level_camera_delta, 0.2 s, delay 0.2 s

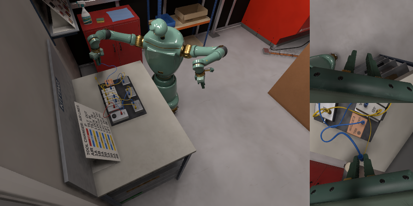R -474 943 1123, -6 100 -7, -50 -9 -86, 12. L 386 982 906, 38 92 -9, -23 1 -97, 26. Base. Camera 2020, 0 80 60, 100 0 0

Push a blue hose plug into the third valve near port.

R557500404476503458488 L500500500 B500500500
